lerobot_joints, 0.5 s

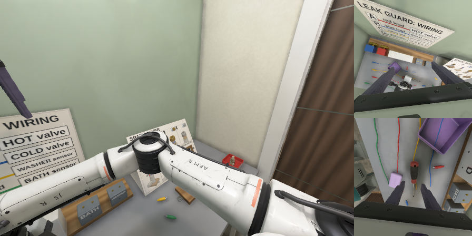R joints 92 -3 -98 76 -86 98 0, 420 20 90, -6 -25 -97, 98 -20 -1, 56. L joints 124 7 -81 47 98 -106 65, 568 64 458, 31 -8 -95, 33 -93 18, 128. Torso joints 393. Base. Camera 136 -66 554, 66 -67 -33, -71 -70 0
{"right_j1.pos": 92.0, "right_j2.pos": -3.4, "right_j3.pos": -97.7, "right_j4.pos": 75.9, "right_j5.pos": -85.6, "right_j6.pos": 98.1, "right_j7.pos": 0.4, "right_grip.pos": 44, "left_j1.pos": 123.6, "left_j2.pos": 7.1, "left_j3.pos": -80.5, "left_j4.pos": 47.4, "left_j5.pos": 97.7, "left_j6.pos": -105.7, "left_j7.pos": 65.0, "left_grip.pos": 100, "t1.pos": 393.0, "forward.pos": 0.0, "left.pos": 0.0, "turn_left.pos": 0.0}

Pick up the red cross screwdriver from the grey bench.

{"right_j1.pos": 91.1, "right_j2.pos": -12.3, "right_j3.pos": -98.8, "right_j4.pos": 66.5, "right_j5.pos": -87.4, "right_j6.pos": 98.2, "right_j7.pos": -7.1, "right_grip.pos": 44, "left_j1.pos": 123.6, "left_j2.pos": 7.2, "left_j3.pos": -80.5, "left_j4.pos": 47.5, "left_j5.pos": 97.7, "left_j6.pos": -105.7, "left_j7.pos": 65.0, "left_grip.pos": 100, "t1.pos": 393.0, "forward.pos": 0.0, "left.pos": 0.1, "turn_left.pos": 0.0}
